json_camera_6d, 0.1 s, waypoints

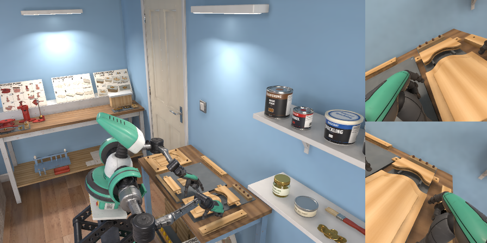R 165 509 1543, -9 81 58, 90 -19 40, 72, tips 15 -12 123, 15 106 123, 6 43 75, -10 40 66, -21 39 60. L 71 430 1715, 14 98 15, -90 18 -40, 72, tips 15 12 123, 15 -105 123, 6 -44 74, -10 -40 66, -22 -39 59. Base. Camera 1089, -2 -93 -38
{"right": {"position": [0.165, 0.509, 1.543], "rotation": [-0.431, -0.558, 0.709, 0.898, -0.189, 0.397], "gripper": 0.072, "thumb": [0.015, -0.012, 0.123], "index": [0.015, 0.106, 0.123], "middle": [0.006, 0.043, 0.075], "ring": [-0.010, 0.040, 0.066], "little": [-0.021, 0.039, 0.060]}, "left": {"position": [0.071, 0.430, 1.715], "rotation": [0.415, 0.078, -0.907, -0.900, 0.184, -0.396], "gripper": 0.072, "thumb": [0.015, 0.012, 0.123], "index": [0.015, -0.105, 0.123], "middle": [0.006, -0.044, 0.074], "ring": [-0.010, -0.040, 0.066], "little": [-0.022, -0.039, 0.059]}, "base": [0.000, 0.000, 0.000]}

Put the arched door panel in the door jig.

{"right": {"position": [0.165, 0.509, 1.544], "rotation": [-0.430, -0.559, 0.709, 0.899, -0.189, 0.395], "gripper": 0.071, "thumb": [0.015, -0.012, 0.123], "index": [0.015, 0.105, 0.124], "middle": [0.006, 0.043, 0.074], "ring": [-0.010, 0.040, 0.066], "little": [-0.021, 0.039, 0.059]}, "left": {"position": [0.070, 0.429, 1.717], "rotation": [0.416, 0.095, -0.904, -0.900, 0.186, -0.394], "gripper": 0.072, "thumb": [0.015, 0.012, 0.123], "index": [0.016, -0.106, 0.123], "middle": [0.006, -0.044, 0.074], "ring": [-0.010, -0.041, 0.066], "little": [-0.021, -0.039, 0.059]}, "base": [0.000, 0.000, 0.000]}
